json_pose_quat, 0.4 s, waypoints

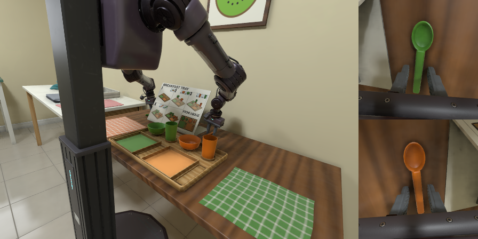R 568 -114 17, 13 17 -98, -1 99 17, 33. L 574 426 18, 13 -18 -97, 5 98 -18, 33. Base. Camera -315 -597 415, 73 61 -31, 66 -75 7
{"right": {"position": [0.568, -0.114, 0.017], "rotation": [0.066, 0.000, 0.994, 0.086], "gripper": 0.033}, "left": {"position": [0.574, 0.426, 0.018], "rotation": [0.066, 0.018, 0.994, -0.090], "gripper": 0.033}, "base": [0.000, 0.000, 0.000]}

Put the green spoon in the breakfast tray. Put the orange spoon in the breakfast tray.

{"right": {"position": [0.569, -0.115, 0.017], "rotation": [0.068, 0.000, 0.994, 0.089], "gripper": 0.000}, "left": {"position": [0.574, 0.426, 0.017], "gripper": 0.000}}
